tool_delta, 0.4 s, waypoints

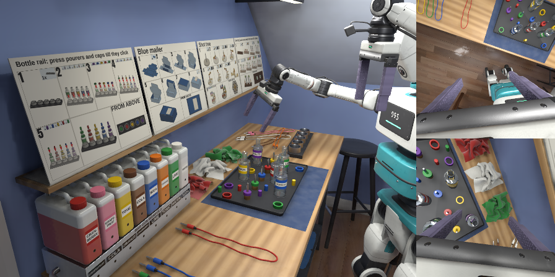R 219 434 1444, -40 91 14, -47 -33 82, 128. L 470 210 903, 0 100 0, 2 0 100, 128. Base. Camera 1548, 0 34 94, 100 0 0

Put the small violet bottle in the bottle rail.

R468507504513487547500 L500500500 B500500500
